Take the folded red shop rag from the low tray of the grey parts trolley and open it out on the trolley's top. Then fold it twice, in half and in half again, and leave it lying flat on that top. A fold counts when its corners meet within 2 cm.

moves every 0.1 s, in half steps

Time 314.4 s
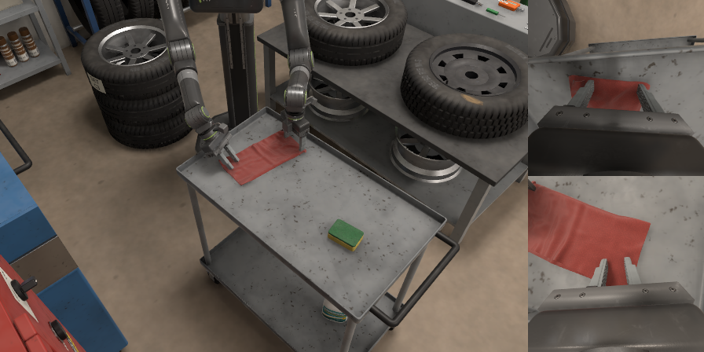C549 R469803524552581472454500411030e421741609 L524804552500600500559500420079e532762624

L495504507
hold
hold
R496504504
hold
R496502504 L498504504
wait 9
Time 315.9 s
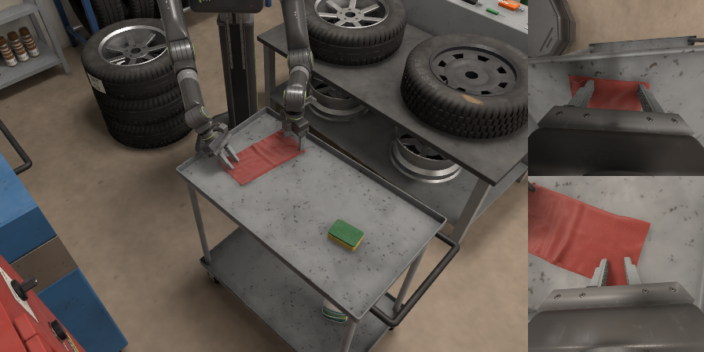C549 R469803524552581472454500411030e421741609 L523804552500600500559500419079e532763624

R496488504 L498490504
R496472504 L498474504
R496454504 L493458507498502502500
R491444507502502498505 L483450514494506505500
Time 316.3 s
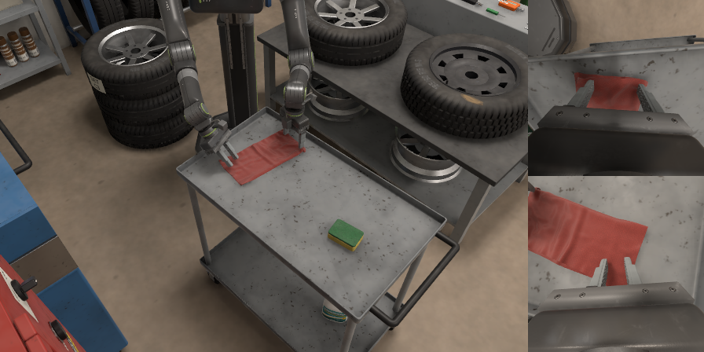C549 R469798524552581473454500411030e421744611 L523799553499600499559500419079e532762624

R473446513509512491500 L467458528489514509500
R451454515516520484510 L454468537485520514500
R441462517518524480500 L454476535487518513500
R439466517518524480506 L463484526491514511500
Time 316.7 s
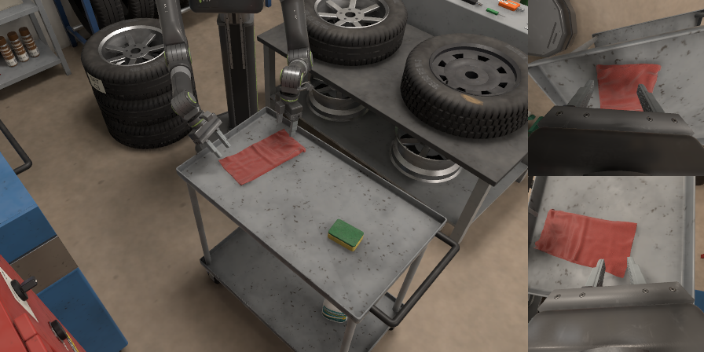C549 R460787527557578473443513419040e415749614 L515792560490599491549497413079e531766631

R441468517518524482500 L479492514495510507500
R443468514518524482505 L492496505
R443468514520524482500
R441470517520524482505
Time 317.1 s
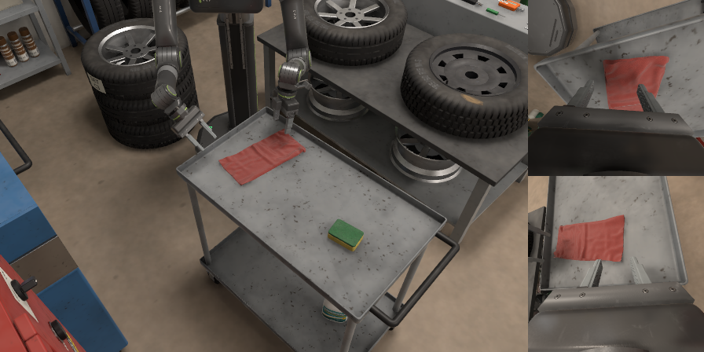C549 R447780530562574473432533434051e405753617 L512791561487598489545496411079e531767633

R439468517518524480500
R439468515518524480506
R441468515518522482500
R443468514518522482505
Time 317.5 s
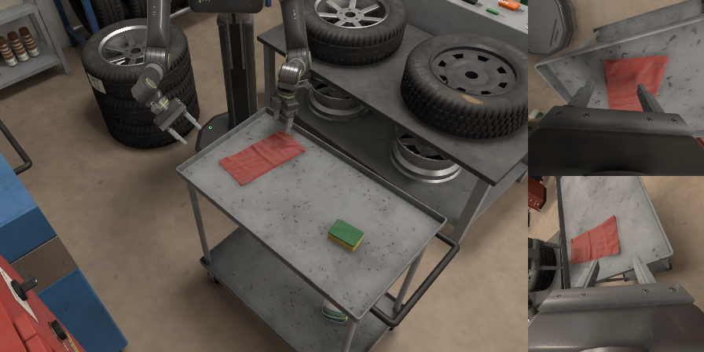C549 R435774533567569471428549451062e393755620 L512790561487598489545496411079e531767633

R443468514518524482500
R445470514518524482503
R453474511514520484500
R465478510511514489500
